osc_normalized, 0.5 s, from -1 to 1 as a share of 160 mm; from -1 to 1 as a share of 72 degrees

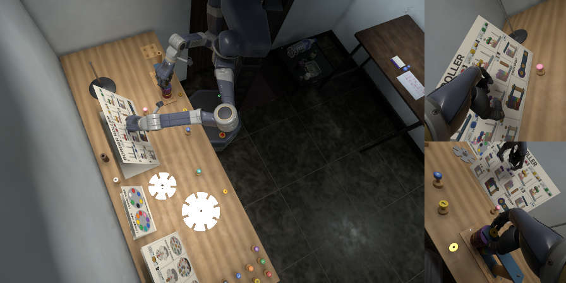R 347 138 135, 0 0 -100, 64 77 0, 32, tips 15 24 125, 24 70 126, 7 70 125, -10 40 65, -22 39 59. L 481 421 174, -1 -2 -100, -91 42 0, 28, tips 16 -17 107, 16 -77 108, 6 -43 74, -10 -40 66, -21 -39 59. Base. Camera 304 948 1393, -14 -34 -93, -99 6 13

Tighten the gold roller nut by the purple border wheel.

[0.006, 0.012, -0.001, -0.001, 0.001, -0.020, 0.63, -0.001, 0.057, 0.003, -0.004, -0.037, 0.003, 0.000, -0.023, 0.000, 0.000, 0.000, 0.000, 0.000, 0.000, 0.000, 0.000, 0.000, 0.000, 0.000, 0.000, 0.000, 0.41, 0.000, 0.000, 0.000, 0.000, 0.000, 0.000, 0.000, 0.000, 0.000, 0.000, 0.000, 0.000, 0.000, 0.000, 0.000, 0.000, 0.000, 0.000]
